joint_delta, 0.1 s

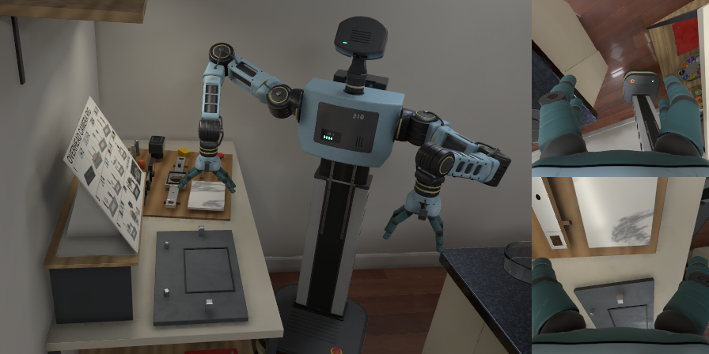R joints 44 120 -74 137 -94 57 93, 248 -421 115, 1 0 -100, -31 95 0, 112, tips 19 -91 116, 19 90 117, -19 90 117, -19 -90 117. L joints 87 49 -71 88 -92 107 -51, 517 265 284, 0 0 -100, 0 -100 0, 112, tips 19 66 131, 19 -66 131, -19 -66 131, -19 66 131. Torso joints 729. Base. Camera 1672 181 978, -86 -24 -46, -31 95 9

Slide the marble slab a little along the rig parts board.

R476577407515470402425500t500501501i500498502m500498502r500502502 L500500500499499500500500 B500500500
